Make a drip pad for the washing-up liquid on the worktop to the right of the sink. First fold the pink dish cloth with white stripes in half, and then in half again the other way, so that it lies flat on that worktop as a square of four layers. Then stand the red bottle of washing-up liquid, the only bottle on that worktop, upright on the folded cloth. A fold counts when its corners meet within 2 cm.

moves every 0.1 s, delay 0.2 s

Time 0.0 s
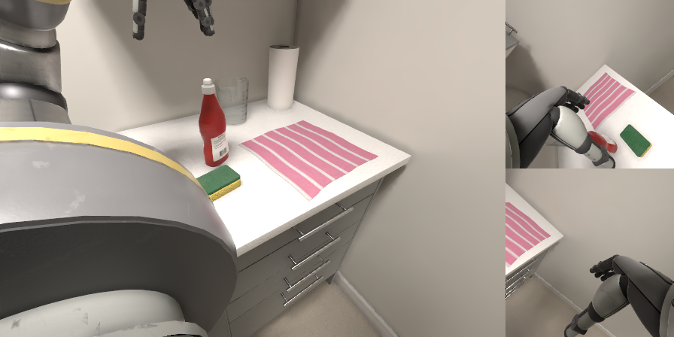C538 R541503280500600500586500552080t513490603i518589604m503590605r489590602l476588586e572472208 L471506340500600500414500448080t513510603i518411604m503410605r489410602l476412586e412530329

hold
L501503502t500497501i500503501m500504500r500504500l500503501
L503508506t500493501i500507501m500507500r500507500l500505503e499505499
L506516514t500490501i500510501m500510500r500510500l500507504e499510499
L511526521t500494501i500503500m500502500e494513494
L513533527t500486502i500507501m500505500r500506500l500505502
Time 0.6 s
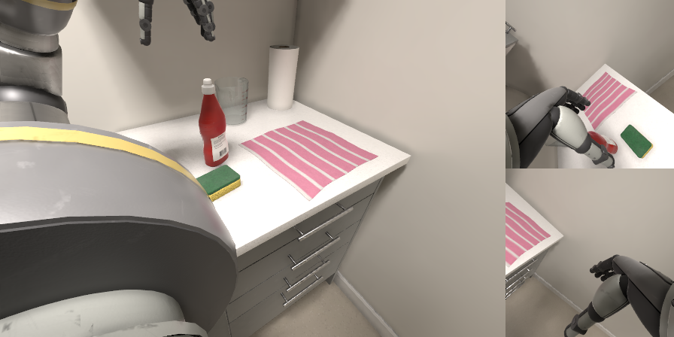C538 R541503280500600500586500552080t513490603i518589604m503590605r489590602l476588586e572472208 L472508342500600500414500448077t513506604i518416606m503415605r490415602l476415588e412531329

L514537530t500499500i500501500m500502500r500501500l500499500
L515537530t500499499i500504500m500505500r500502500l500501500
L514535528l500501501
L511527522t500497500i500502500
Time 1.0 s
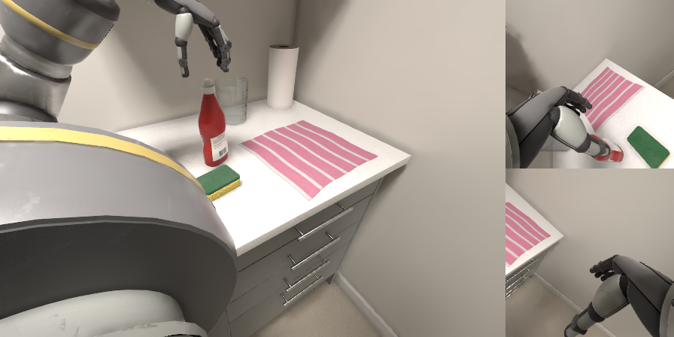C538 R541503280500600500586500552080t513490603i518589604m503590605r489590602l476588586e572472208 L478523354500600500414500448062t513497606i518422606m503421605r490421602l477420590e408536325

L507518514t501476499i500512500m500508500
L503509507t499500500i500500499m500501500
Lt500505499i500497499m500499500
hold
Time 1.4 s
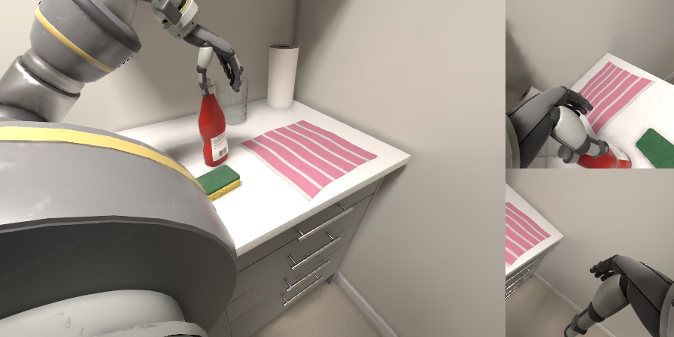C538 R541503280500600500586500552080t513490603i518589604m503590605r489590602l476588586e572472208 L482534362500600500414500448047t513487605i518429606m503426605r490422602l477421590e407537323

Li500497500
L500500500t500500499i500502500m500501500l500502501
L493503509t500495500i500506500m500504500r500504500l500507501
L482506523t500493500m500505500r500505500l500508501e495500494
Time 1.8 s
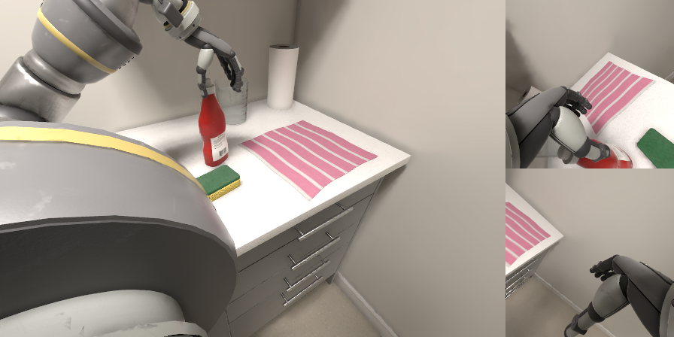C538 R541503280500600500586500552080t513490603i518589604m503590605r489590602l476588586e572472208 L482534362500600500414500448061t513498604i518423605m503424605r490422602l477422590e407537323

L479507528i500506501m500505500r500505500
L482506524t500495500i500506500m500505500r500505500l500505500
L489503516t500495500i500505500m500505500r500505500l500505500
L495501508i500505500m500505500r500505500l500505500
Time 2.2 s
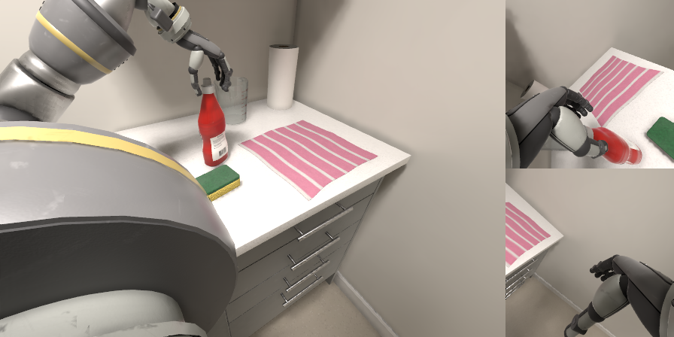C538 R541503280500600500586500552080t513490603i518589604m503590605r489590602l476588586e572472208 L475536371500600500414500448049t513491604i518430605m503429605r490427602l477430592e405537322

L498500503t500496500i500505500m500505500r500505500l500505500
Lt500496500i500505500m500505500r500505500l500505500
L500500500t500496500i500505500m500505500r500505500l500505500
Lt500496500i500505500m500505500r500505500l500505500
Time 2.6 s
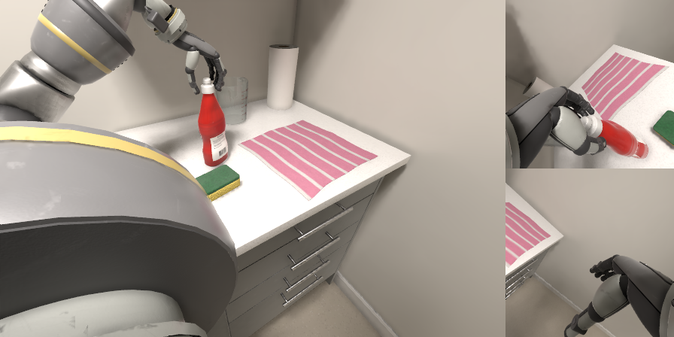C538 R541503280500600500586500552080t513490603i518589604m503590605r489590602l476588586e572472208 L473537375500600500414500448036t513486604i518437605m504436605r490434602l477437592e405538322

Lt500497500i500505500m500505500r500505500l500505500
Lt500496500i500505500m500505500r500505500l500505500
Li500501500m500505500r500505500l500505500
Lt500496500i500499500m500501500r500505500l500505500
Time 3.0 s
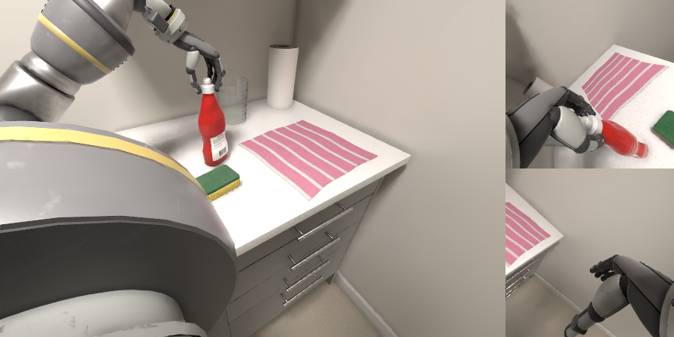C538 R541503280500600500586500552080t513490603i518589604m503590605r489590602l476588586e572472208 L473537375500600500414500448028t513482604i518442605m504441605r490440602l477442592e405538322

Lt500493499i500505499m500502499r500507500l500502500
Lt502479494i500513496m500506497r500505500
L500498500t502476492i499516496m500509497
L500495500m500509497
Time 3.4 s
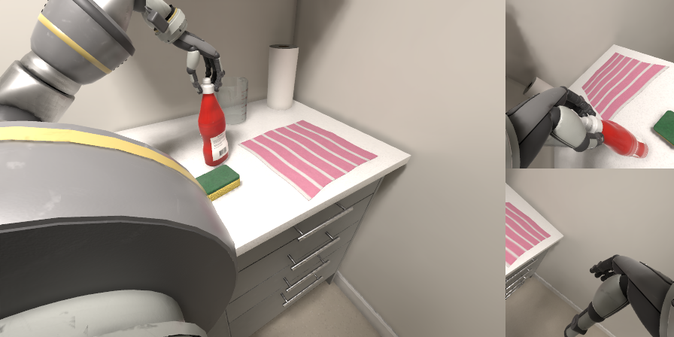C538 R541503280500600500586500552080t513490603i518589604m503590605r489590602l476588586e572472208 L473537375500600500414500448025t513480604i518443605m503442606r490447602l477447592e405538322

L500491500t502475491i499516495m501511497r500502500l500502500
L500489500t503472489i499518494m501512496
L500491499t503469486i499519492m501513495
L500493499t503468485i499520492
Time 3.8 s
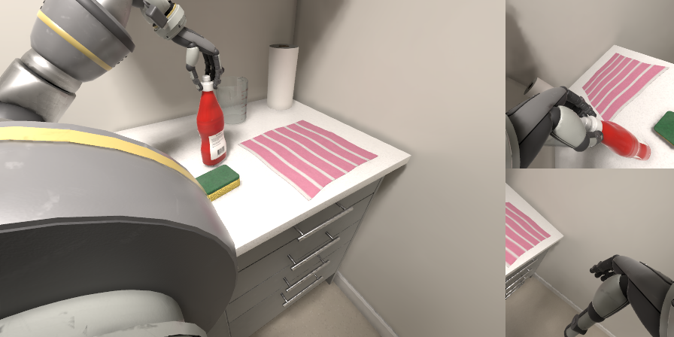C538 R541503280500600500586500552080t513490603i518589604m503590605r489590602l476588586e572472208 L473535375500600500414500448022t513478604i518445606m503442606r490449602l477447592e406537322

hold
hold
L500499501
L495499508
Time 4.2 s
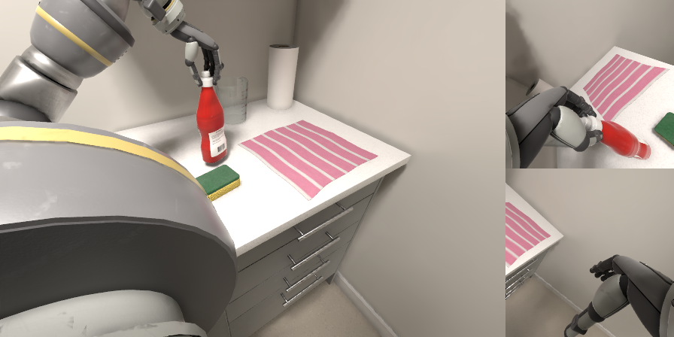C538 R541503280500600500586500552080t513490603i518589604m503590605r489590602l476588586e572472208 L473533375500600500414500448021t513477604i518445606m503442606r490450602l477449592e407537323

L490498516
L485498523501500500500
L482499528502500500500e503495504
L480499530
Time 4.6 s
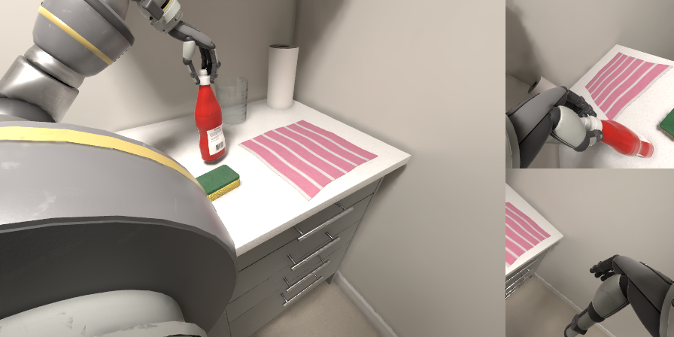C538 R541503280500600500586500552080t513490603i518589604m503590605r489590602l476588586e572472208 L470533380500600500414500448021t513477604i518445606m503442606r490450602l477449592e407537324

L480498531502500500500t503469486m501514494
L481499531
L482498530502500501500e513498512
L483499525e512498511
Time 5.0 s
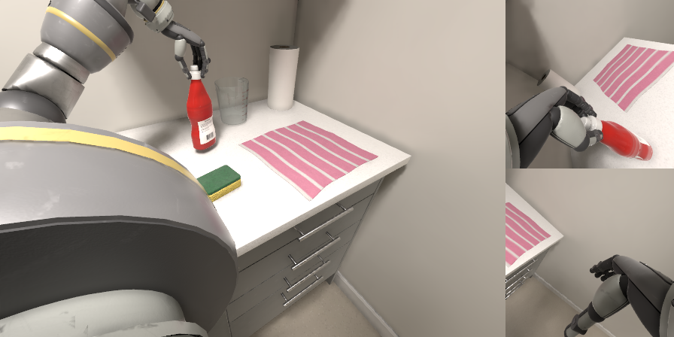C538 R541503280500600500586500552080t513490603i518589604m503590605r489590602l476588586e572472208 L461534395500600502414502448021t513477604i518445606m503442606r490450602l477449592e411535328

L486501519
L493504511501500500500
L498505503
L500505499
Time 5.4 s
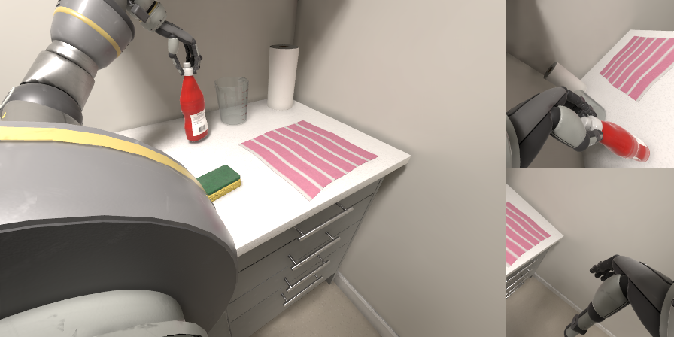C538 R541503280500600500586500552080t513490603i518589604m503590605r489590602l476588586e572472208 L455534404500600504414502448021t513477604i518445606m503442606r490450602l477449592e415534331

L500503499
hold
L500500500
hold
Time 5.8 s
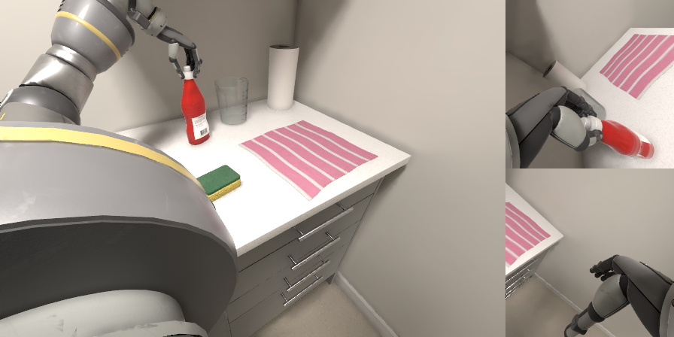C538 R541503280500600500586500552080t513490603i518589604m503590605r489590602l476588586e572472208 L455537404500600504414502448021t513477604i518445606m503442606r490450602l477449592e414535331

hold
Rm500499500
Ri498500500m500487500r500493501l500499501
Ri497500500m500460488r500468497l501483506
Ri496500500m501453471r501447476l505456499
Ri497500500m502463460r502454458l506447476
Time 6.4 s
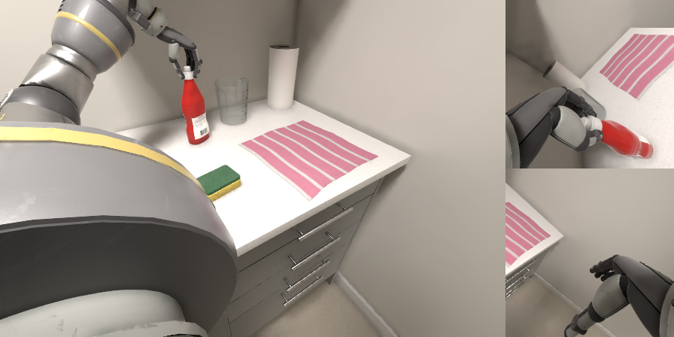C538 R541503280500600500586500552080t513490603i517589604m503587605r489589602l476588586e572472208 L455537404500600504414502448021t513477604i518445606m503442606r490450602l477449592e414535331

Rm502484468r502475461l504464460
Ri499500500r500496477l501487466
Rr500499493l500501485
Rr500500495l500501495
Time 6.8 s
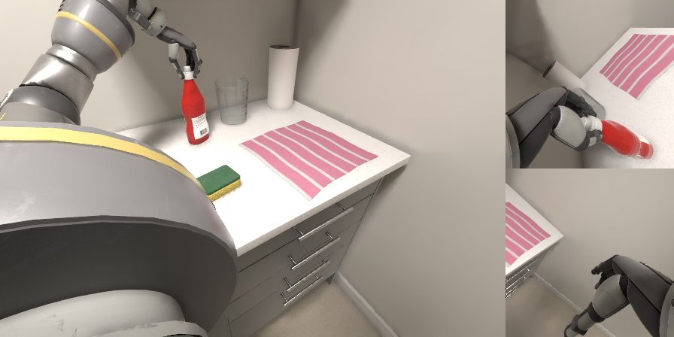C538 R541503280500600500586500552061t513490603i513589604m505538568r491534566l482533567e572472208 L455537404500600504414502448021t513477604i518445606m503442606r490450602l477449592e414535331

hold
R498502501501501502500
R495505504501502506500
R491508507502502511500e502503503
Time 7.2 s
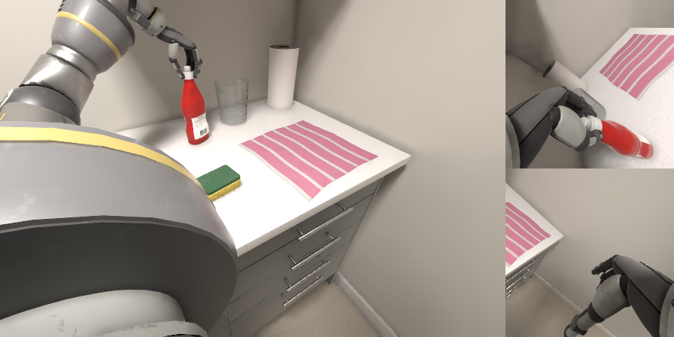C538 R541503280500600500586500552061t513489603i513589604m505537563r491534557l482533551e572472208 L455537404500600504414502448021t513477604i518445605m503442606r490450602l477449592e414535331

R487510509503504515500e503504503 Lt502469486m501515493
R483512510503506519500e504506505
R479514513503508523500e505508507
R475513516502511528500e505510510
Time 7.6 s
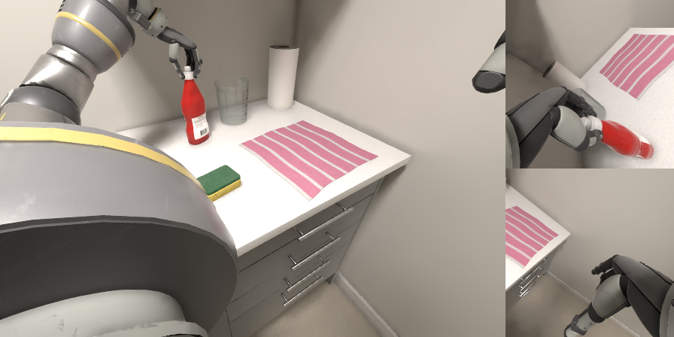C538 R537507283485599504587512548061t513489603i513589604m505537563r491534556l482533550e574474210 L455537405500600504414502448021t513477604i518445606m503442606r490450602l477449592e414535331

R471511517501515532500e506512511
R469508518500518536500e507512509
R469504519498521540500e508516512
R469499522494524543500e508518514
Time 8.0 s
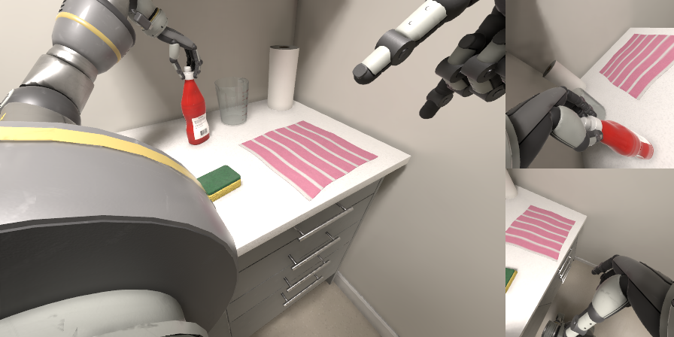C538 R525512290448584512582546534061t513489603i513589604m505537563r491534556l482533550e576478214 L455537405500600504414502448021t513477604i518445605m503442606r490450602l477449592e414535331

R470494525490527546500e506517514
R474489527486531548500e507518512
R481486530481533550500e507521514
R490484535477533552500e507523514
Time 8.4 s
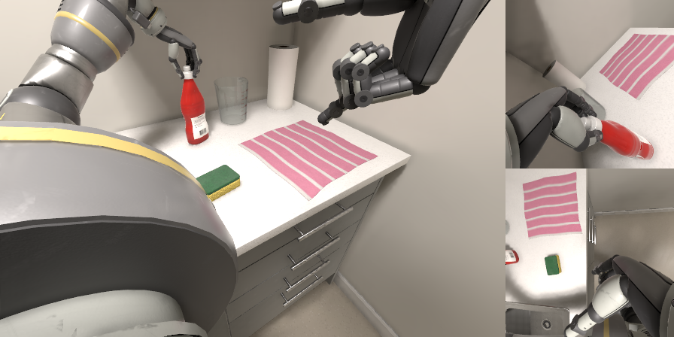C538 R509510300415539534543590504061t513489603i513589604m505537563r491534556l482533550e578485219 L455537404500600504414502448021t513477604i518445605m503442606r490450602l477449592e414535330

R499484539473534554500e507523512
R507486540468534555500e506524513
R516491542465532557500e505525513
R525498544463531558500e505527512
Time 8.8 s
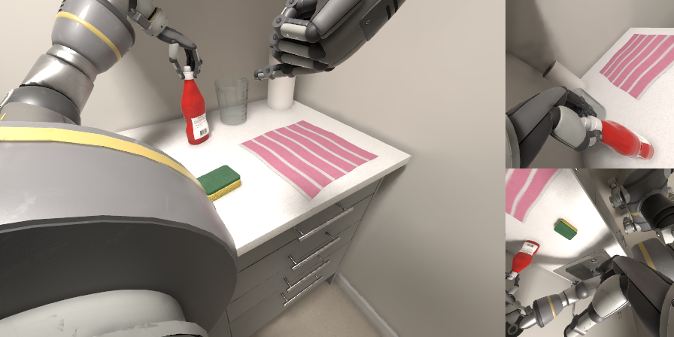C538 R505501319436491577449579467061t513489603i513589604m505537563r491534556l482533550e582497227 L455537404500600504414502448021t513477604i518445605m503442606r490450602l477449592e414535331

R531507544462529558500e503526512
R535515542462528558500e502525511
R538524538462527558500e502525510
R538533534463526557500
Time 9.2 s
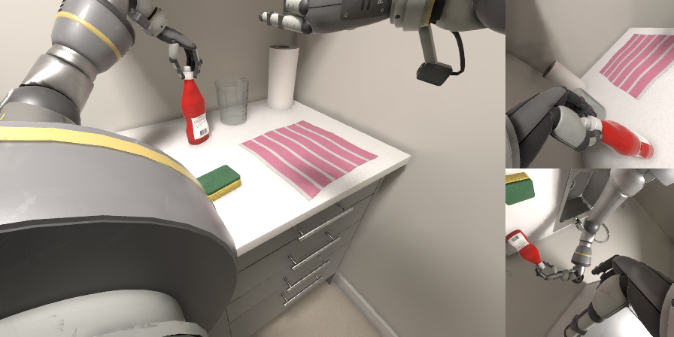C538 R516501337478503597402502478061t513489603i513589604m505537563r491534556l482533550e583505231 L455537404500600504414502448021t513477604i518445605m503442606r490450602l477449592e414535331

R538540529465525555500
R535545524468525553500e499525508
R531549518470525550500e498522508
R528551512472525547500e498521507
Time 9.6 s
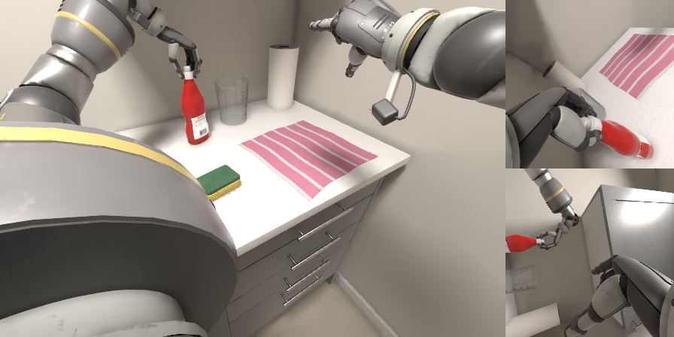C538 R534516352494548587439429535061t513489603i513589604m505537563r491534556l482533550e583516235 L455537404500600504414502448021t513477604i518445605m503442606r490450602l477449592e414535331

R524553507474524543500e498520506
R519550503477523538500e497518505
R514546499479522533500e497516505
R511543497481520529500e497513504
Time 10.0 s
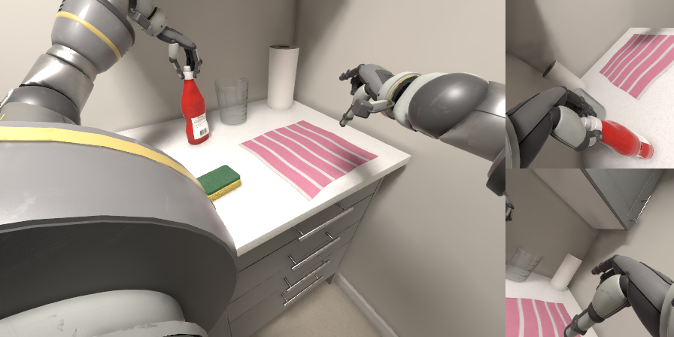C538 R547543357475574563522442578061t513489603i513589604m505537563r491534556l482533550e582528239 L455537404500600504414502448021t513477604i518445605m503442606r490450602l477449592e414535331

R508538495484517524500e497512504
R505531495487515520500e498510503
R503525494489513515500e498507502
R502519495491509511500e498505502
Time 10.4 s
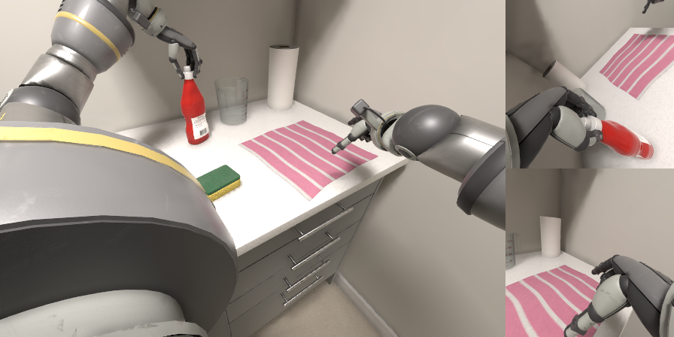C538 R551561355459575552562481576061t513489603i513589604m505537563r491534556l482533550e581533240 L455537404500600504414502448021t513477604i518445605m503442606r490450602l477449592e414535331

R501512497495506507500e499503501
R501506498498503503500e499502501
hold
hold
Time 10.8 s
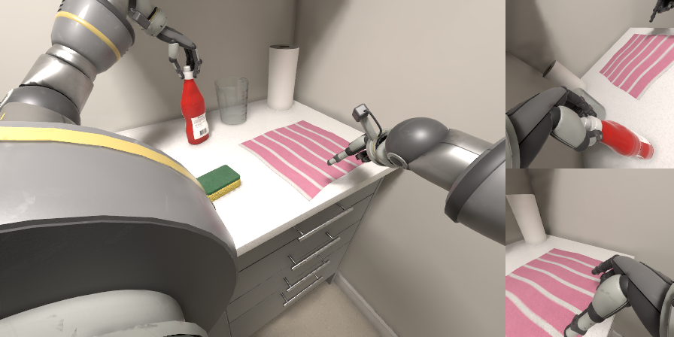C538 R551568353454574549573500568061t513489603i513589604m505537563r491534556l482533550e580535241 L455537404500600504414502448021t513477604i518445605m503442606r490450602l477449592e414535331

R500500500
hold
Rt500503501i500497501 L500501500t501482494i499511496m501509496
Rt500506501i500494501 Lt500498500i500501500m500501500
Rt500509501i500491501 L500501500t500501500i500499500m500499500r500499500l500499500
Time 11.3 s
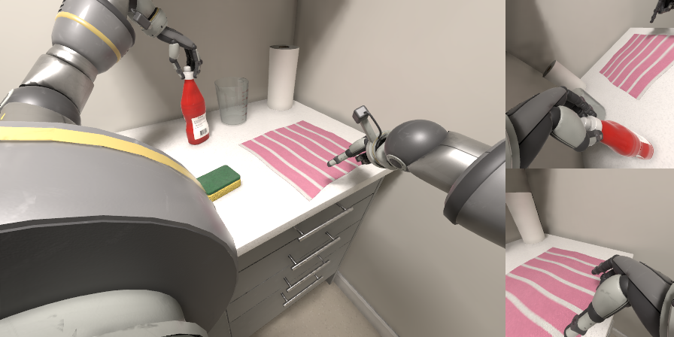C538 R551569353454574549573500568061t513489603i513589604m505537563r491534556l482533550e580535241 L455537404500600504414502448021t513477604i518445605m503442606r490450602l477449592e414535331

hold
Rt500505500i500494500 Li500499500m500499500r500498500l500498500
Rt500505500i500496500 Lt500500499i500499500m500499500r500498500l500498500
Rt500505501i500494501 Lt500503500i500495500m500495500r500495500l500495500
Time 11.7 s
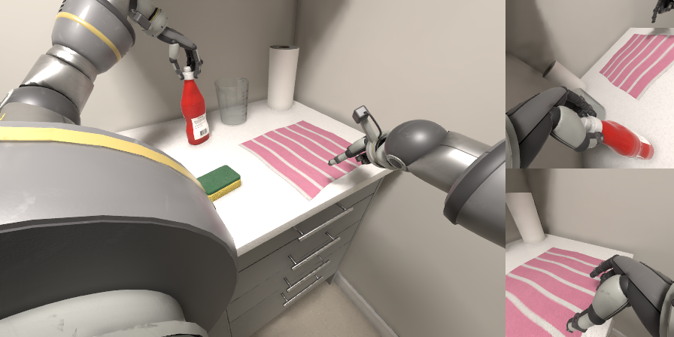C538 R551569353454574549573500568047t513498604i513580605m505537563r491534556l482533550e580535241 L455537404500600504414502448025t513480604i518443606m503441606r490449602l477448592e414535331

Rt500518500i500482500m500500498r500500498l501500498 Lt500508500i499491500m500493500r500490500l500490500
Rt500501500i500499500m500499500r500500499l501500500 Lt500512500i499489499m500491499r500487500l499485500
Rt500509500i500492500m500500499r500500499l501500499 Lt500514500i499490500m500490500r500488500l500487500
Rt500492499i500509499m500500501r500500501l500500501 Lt500512500i500490500m500490500r500487500l500489500
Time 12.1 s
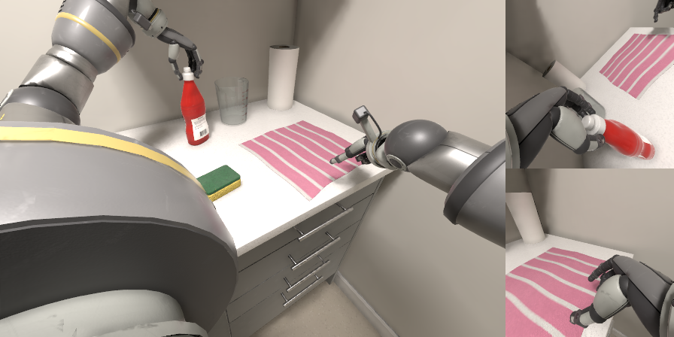C538 R551568353454574549573500568030t513509605i513567606m505537562r492534555l482533549e580535241 L455537404500600504414502448036t513485604i518437606m503435606r490442602l477440592e414535330

Lt500507500m500492500r500488500l501493500
Lt500502500m500496499
Rt500497500i500503500 Lm500499499l500497499
Li500499500l500497499
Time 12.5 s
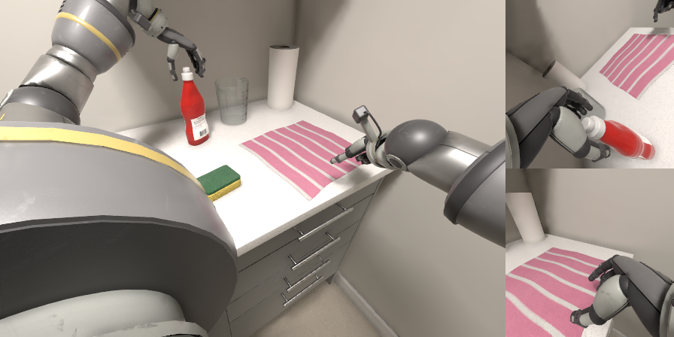C538 R551568353454574549573500568038t513505604i513574605m505537562r492533556l482533550e580535241 L455537404500600504414502448060t513498604i518426606m503424606r490426602l477426592e414535330

hold
hold
hold
hold
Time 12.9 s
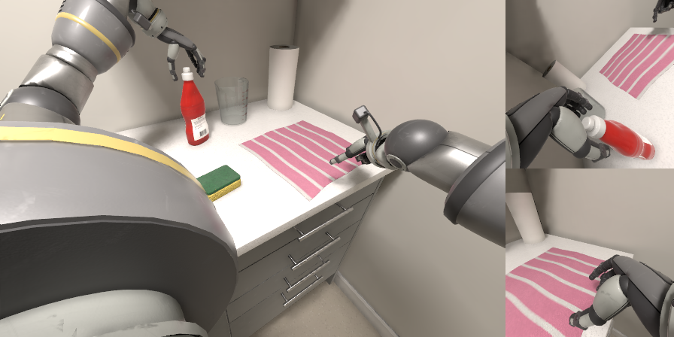C538 R551568353454574549573500568041t513503605i513575605m505537562r492533556l482533550e580535241 L455537404500600504414502448060t513497604i518425606m503424605r490424602l477423591e414535330

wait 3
L501499498
L504498493499500500500
L509496486498500500500
L516494478497500500500
R500500501499500500500 L524495477497500500500
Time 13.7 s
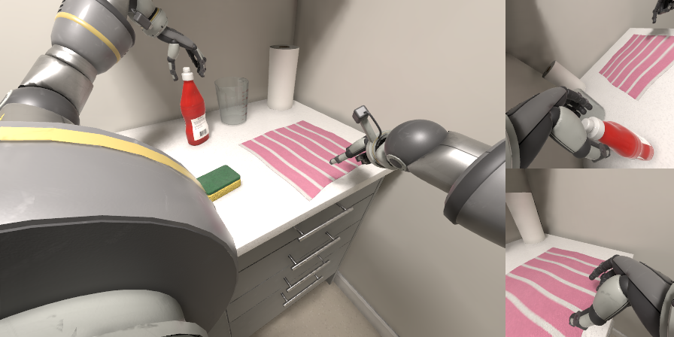C538 R551568353454574549573500568041t513503605i513575605m505537562r492533556l482533550e581535241 L456537403500600504414502448060t513497604i518425606m503424605r490424602l477423591e414535330

R501501501 L533500483
R501502502499500499500 L541505491
R502503504498500498500 L545510498
R502503505498501498500 L544516505
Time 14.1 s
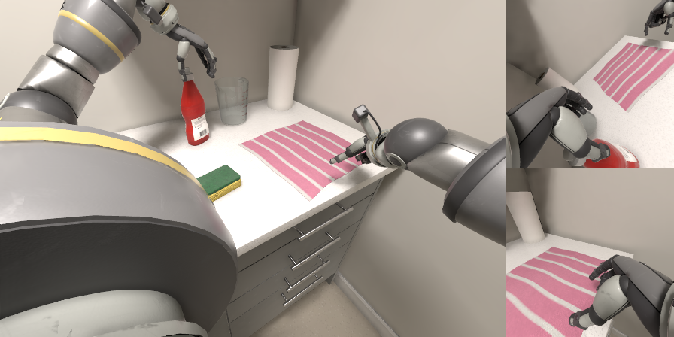C538 R552568354454575549573500568041t513503605i513575605m505537562r492533556l482533550e580535241 L466535394500600500414500448060t513497604i518425606m503424605r490424602l477423591e413536330

R503504507497501497500 L539524511500499499500
R504505508496501496500 L537529515500498499500
R505506510495501496500 L535531517500498500500
R506507511495501496500 L535532517500498500500
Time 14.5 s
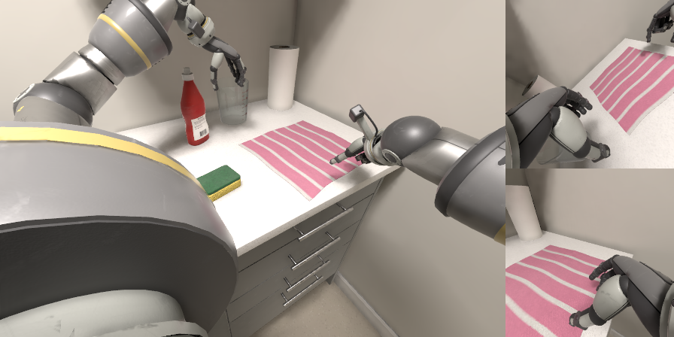C538 R553570356457578546574500568041t513503605i513575605m505537562r492533556l482533550e578534244 L485542396500600500415500448060t513497604i518425606m503424605r490424602l477423591e418534334

R505507511495501495500e485505513 L535532517500498500500
R505506510495501495500e485507513 L534532517500498500500
R505506509496501496500 L534532517500498500500
R504505508497501497500 L535532517500498499500
